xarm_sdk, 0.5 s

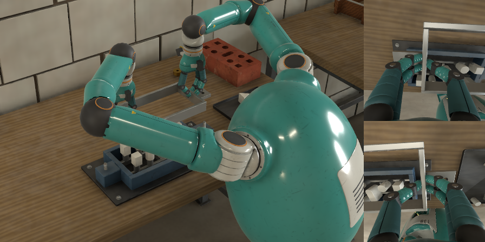R 386 -158 1000, 0 0 -100, -39 -92 0, 2, tips 0 -11 144, 12 8 146, -12 8 146. L 492 93 1001, 10 -4 -99, -39 -92 0, 2, tips 0 10 144, 12 -10 146, -12 -10 146. Base. Camera -391 1312 2059, 39 -72 -58, -87 -49 2
right.set_servo_cartesian([385.6, -157.9, 1000.2, -179.9, -0.1, -22.9])
right.set_gripper_position(16)
right.move_thumb(0.0, -11.5, 144.2)
right.move_index(11.5, 8.0, 145.9)
right.move_middle(-11.5, 8.1, 146.0)
left.set_servo_cartesian([492.0, 92.8, 1001.2, -179.8, -6.2, -23.2])
left.set_gripper_position(16)
left.move_thumb(0.0, 10.0, 144.4)
left.move_index(11.5, -9.6, 146.3)
left.move_middle(-11.5, -9.5, 146.3)
base.move(0.0, 0.0, 0.0)

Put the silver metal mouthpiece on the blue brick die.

right.set_servo_cartesian([344.6, -95.8, 992.7, -179.7, 0.3, -23.9])
right.set_gripper_position(0)
right.move_thumb(0.0, 18.5, 124.6)
right.move_index(11.5, -17.9, 131.0)
right.move_middle(-11.5, -16.4, 131.6)
left.set_servo_cartesian([455.2, 150.3, 992.0, -180.2, -6.2, -23.7])
left.set_gripper_position(0)
left.move_thumb(0.0, -21.3, 123.3)
left.move_index(11.5, 15.3, 132.3)
left.move_middle(-11.5, 15.4, 132.2)
